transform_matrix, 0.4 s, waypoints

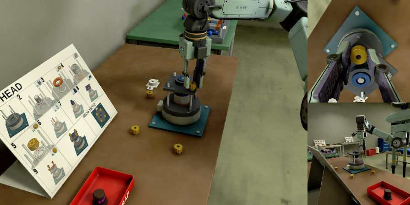R 604 -106 183, 0 0 -100, 76 65 0, 26. Base. Camera 451 714 643, 28 -79 -55, -95 -32 -1
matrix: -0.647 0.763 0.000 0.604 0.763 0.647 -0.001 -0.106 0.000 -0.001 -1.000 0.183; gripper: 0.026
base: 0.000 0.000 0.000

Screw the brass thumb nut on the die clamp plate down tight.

matrix: 0.177 0.984 -0.001 0.604 0.984 -0.177 0.000 -0.106 0.000 -0.001 -1.000 0.184; gripper: 0.018
